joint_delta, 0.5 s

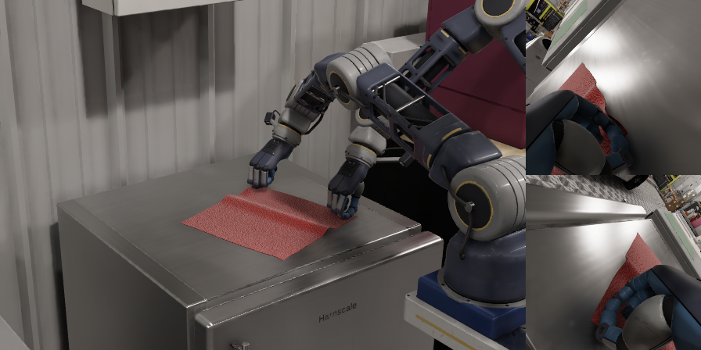R joints 19 52 45 110 13 29 -102, 603 82 -2, -1 5 -100, -23 97 5, 0, tips 14 34 90, 16 43 91, 5 36 62, -8 33 55. L joints -1 67 22 58 122 -83 -40, 826 134 -3, 9 7 -99, 23 -97 -5, 0, tips 15 -32 89, 17 -40 90, 6 -37 57, -9 -34 51. Torso joints 513. Camera -580 1171 745, 74 -55 -38, -59 -80 1

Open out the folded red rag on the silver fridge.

R504488505501502509505501t501507500i501496500m500500500r500500500 L501490503502502493495500t503480487i504516486m500499496r500499497
